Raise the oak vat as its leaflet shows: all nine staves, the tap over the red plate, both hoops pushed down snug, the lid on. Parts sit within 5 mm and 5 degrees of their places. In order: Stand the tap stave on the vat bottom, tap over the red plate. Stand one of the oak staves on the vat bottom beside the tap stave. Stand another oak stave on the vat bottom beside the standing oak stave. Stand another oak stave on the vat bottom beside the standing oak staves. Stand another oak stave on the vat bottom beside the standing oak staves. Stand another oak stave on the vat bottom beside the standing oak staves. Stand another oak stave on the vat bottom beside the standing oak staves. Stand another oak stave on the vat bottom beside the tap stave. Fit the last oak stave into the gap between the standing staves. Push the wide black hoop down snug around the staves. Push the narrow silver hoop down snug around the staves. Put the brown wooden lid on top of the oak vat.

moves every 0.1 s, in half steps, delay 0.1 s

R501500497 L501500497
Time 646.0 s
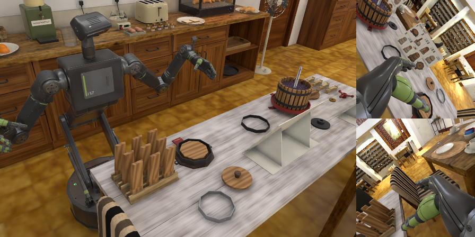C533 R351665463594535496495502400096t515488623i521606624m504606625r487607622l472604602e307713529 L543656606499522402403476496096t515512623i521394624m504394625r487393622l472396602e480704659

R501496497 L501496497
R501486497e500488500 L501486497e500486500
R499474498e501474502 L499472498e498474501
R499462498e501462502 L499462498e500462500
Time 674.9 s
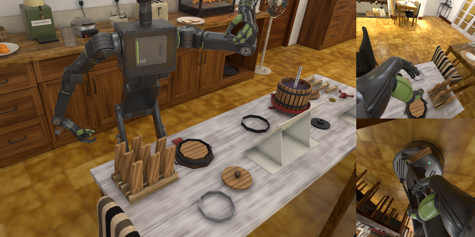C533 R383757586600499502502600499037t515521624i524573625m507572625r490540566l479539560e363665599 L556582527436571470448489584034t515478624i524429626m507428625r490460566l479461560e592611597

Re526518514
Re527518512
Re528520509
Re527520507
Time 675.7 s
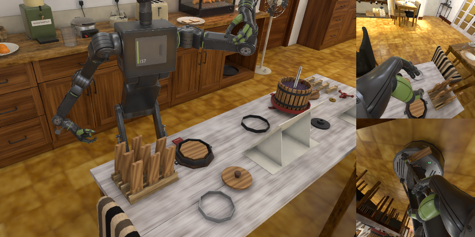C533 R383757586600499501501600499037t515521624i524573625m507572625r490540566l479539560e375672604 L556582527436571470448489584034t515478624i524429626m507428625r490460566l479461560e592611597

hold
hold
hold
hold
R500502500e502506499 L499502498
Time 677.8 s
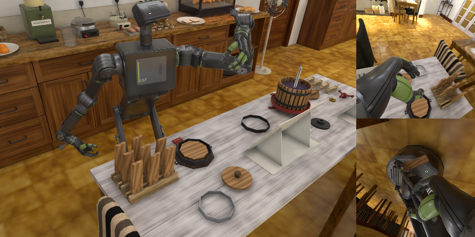C533 R383786586600498502502600499037t515521624i524573625m507572625r490540566l479539560e378702601 L556611527436571470448489584034t515478624i524429626m507428625r490460566l479461560e593639598

R501540497e498542496 L501540497e501540502
R501538497e500540500 L501540497e500538500
R500536500e501540502 L501538497e500538500
R500538500e500540500 L501538497e500538500
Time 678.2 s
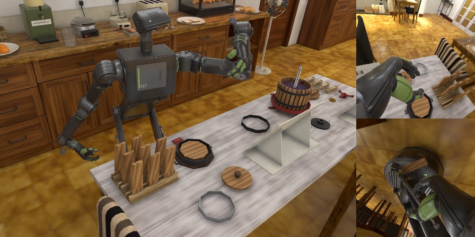C533 R383794586600498502502600499037t515521624i524573625m507572625r490540566l479539560e378710600 L556620527436571470448489584034t515478624i524429626m507428625r490460566l479461560e593647598

R500538500e500540500 L499538498e500538500
R500538500e498540501 L499538498e500538500
R501538497e498540501 L501540497e500540500
R499538498e500540500 L501540497e499540498
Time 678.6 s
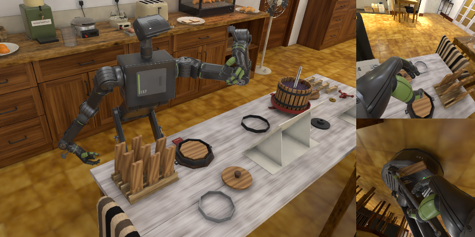C533 R383803586600498502502600499037t515521624i524573625m507572625r490540566l479539560e378719600 L556628527436571470448489584034t515478624i524429626m507428625r490460566l479461560e593655598

R499538498e500540500 L501540497e499540498
R502538499e500540500 L501538497e500538500
R502536499e500538504 L501536497e499536498
R500538500e500540500 L501538497e500538500
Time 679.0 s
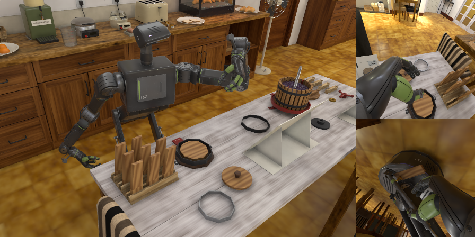C533 R383811586600498502502600499037t515521624i524573625m507572625r490540566l479539560e378727600 L556637527436571470448489584034t515478624i524429626m507428625r490460566l479461560e593664598

R500540500e499540498 L501540497e500540500
R499538498e499540498 L501540497e500538500
R500536500e499538503 L501538497e500538500
R500536500e500538504 L500536500e500536500
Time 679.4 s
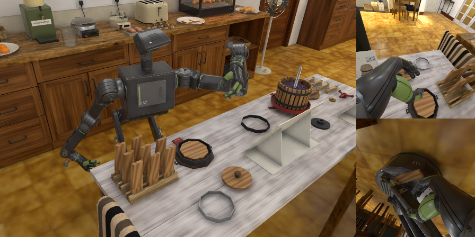C533 R383820586600498502502600499037t515521624i524573625m507572625r490540566l479539560e378736600 L556645527436571470448489584034t515478624i524429626m507428625r490460566l479461560e593673598

R500538500e501540502 L500538500e500538500
R502540499e499542498 L501542497e500540500
R502538499e500540500 L501540497e500538500
R499536498e500540500 L501538497e500538500
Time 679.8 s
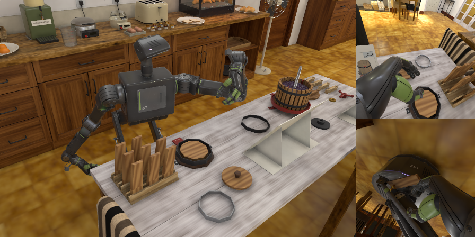C533 R383828586600498502502600499037t515521624i524573625m507572625r490540566l479539560e378744600 L556654527436571470448489584034t515478624i524429626m507428625r490460566l479461560e593681598

R500536500e500540500 L501536497e500538500
R502536499e500538500 L501536497e499536498
R500536500e498538501 L501536497e500536500
R499538498e497540499 L499540498e500538500
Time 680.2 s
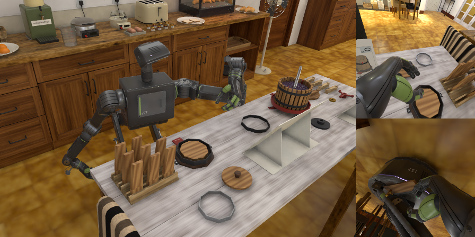C533 R383836586600498502502600499037t515521624i524573625m507572625r490540566l479539560e378752601 L556661527436571470448489584034t515478624i524429626m507428625r490460566l479461560e593689598

R500538500e499540503 L499538498e500538500
R502538499e501540502 L501538497e500538500
R500536500e501540502 L501538497e500538500
R499534498e499538503 L501538497e499538498
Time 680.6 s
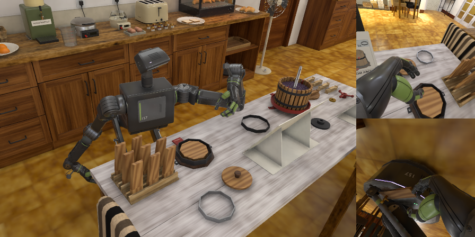C533 R383845586600498502502600499037t515521624i524573625m507572625r490540566l479539560e378761601 L556670527436571470448489584034t515478624i524429626m507428625r490460566l479461560e593697598

R500532500e501536511 L501532497e498534496
R502526499e503534516 L502524499e498528495
R502516499e502524510 L500518500e498520496
R500508500e501512502 L499510498
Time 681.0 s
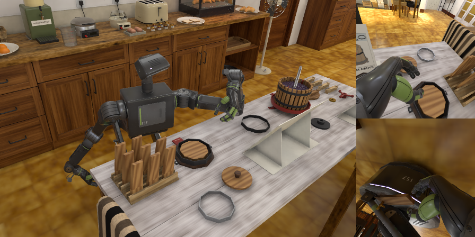C533 R383851586600498502502600499037t515521624i524573625m507572625r490540566l479539560e378769603 L556676527436571470448489584034t515478624i524429626m507428625r490460566l479461560e592705597

Re499506498
hold
hold
R502500499
R515502493502498499500
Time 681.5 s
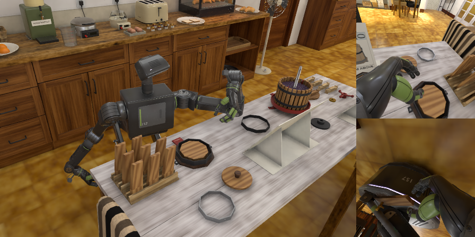C533 R383852586600498502502600499037t515521624i524573625m507572625r490540566l479539560e379770603 L556677527436571470448489584034t515478624i524429626m507428625r490460566l479461560e592706597

R529504491
R535504490502498499500
R532502492504498498500
R529500496502498499500
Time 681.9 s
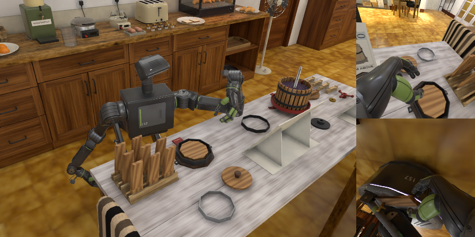C533 R389852584600498503502600500037t515521624i524573625m507572625r490540566l479539560e382771605 L556677527436571470448489584034t515478624i524429626m507428625r490460566l479461560e592706597

R527500496
R522500501
R515500500
R509498500
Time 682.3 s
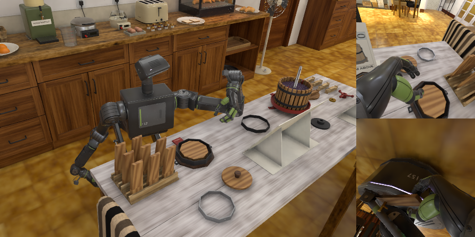C533 R394853584600498504502600501037t515521624i524573625m507572625r490540566l479539560e385771608 L556677527436571470448489584034t515478624i524429626m507428625r490460566l479461560e592706597

hold
hold
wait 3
R501500497
hold
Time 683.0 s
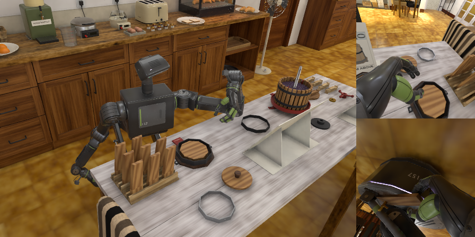C533 R394852584600498504502600501037t515521624i524573625m507572625r490540566l479539560e386771609 L556677527436571470448489584034t515478624i524429626m507428625r490460566l479461560e592706597

hold
hold
Rt500510501i498495501m497495501
Rt501513500i499490498m497490497
Rt501515499i499490497m498490496
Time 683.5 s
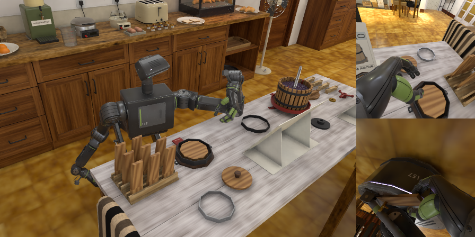C533 R395852584600498504502600501029t515526625i523570626m505569625r490540566l479539560e386771609 L556677527436571470448489584034t515478624i524429626m507428625r490460566l479461560e592706597

Rt502517497i499490497m500490496
Rt502514497i499490496m501490495
Rt502515496i499490496m501491495
Rt503519494i499490496m500491495
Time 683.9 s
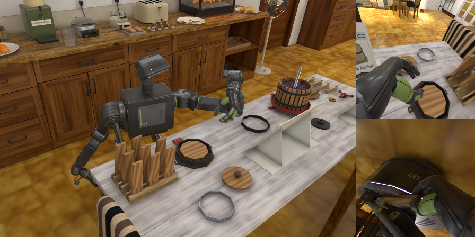C533 R395852584600498504502600501009t516537625i522560622m504561621r490540566l479539560e386771609 L556677527436571470448489584034t515478624i524429626m507428625r490460566l479461560e592706597

Rt502521493i499490496m500491495
Rt501521492
hold
hold
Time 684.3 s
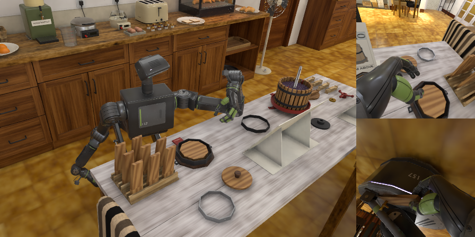C533 R395852584600497504503600500007t516538625i522560622m504560621r490540566l479539560e386771609 L556677527436571470448489584034t515478624i524429626m507428625r490460566l479461560e592706597

R494496501501500502500
R487492501502498504500
R479490498502496505500
R475488489502492505500
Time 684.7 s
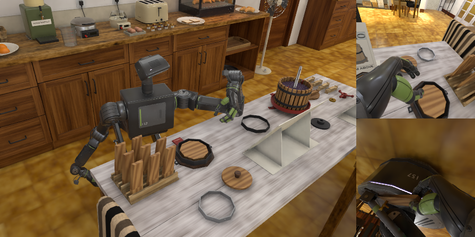C533 R393852584600499505501600501007t516538625i522560622m504560621r490540566l479539560e386771609 L556677527436571470448489584034t515478624i524429626m507428625r490460566l479461560e592706597

R469484481503486507500
R465482472502480510500
R462478469503478512500e462486489
R463476466504478514500e456478491
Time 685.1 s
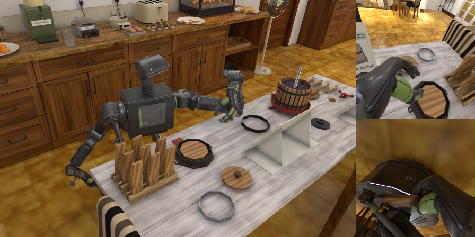C533 R386849580599505516495600502008t516538625i522560622m504560621r490540566l479539560e381769608 L556677527436571470448489584034t515478624i524429626m507428625r490460566l479461560e592706597

R469472470501478517500e463476501
R479468472500480520500
R493464479499482522500
R502460479496486526500
